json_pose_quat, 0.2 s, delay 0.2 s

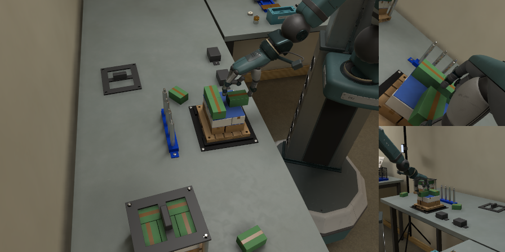R 294 -381 126, 15 -16 -98, 42 -88 21, 43, tips 15 7 124, 15 87 125, 7 43 74. Base. Camera 1054 -329 769, -67 -18 -72, -25 97 -1
{"arm": {"position": [0.294, -0.381, 0.126], "rotation": [0.093, 0.969, 0.222, 0.054], "gripper": 0.043, "thumb": [0.015, 0.007, 0.124], "index": [0.015, 0.087, 0.125], "middle": [0.007, 0.043, 0.074]}, "base": [0.000, 0.000, 0.000]}

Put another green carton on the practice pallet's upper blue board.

{"arm": {"position": [0.304, -0.401, 0.127], "rotation": [0.093, 0.969, 0.222, 0.053], "gripper": 0.044, "index": [0.015, 0.086, 0.125]}}
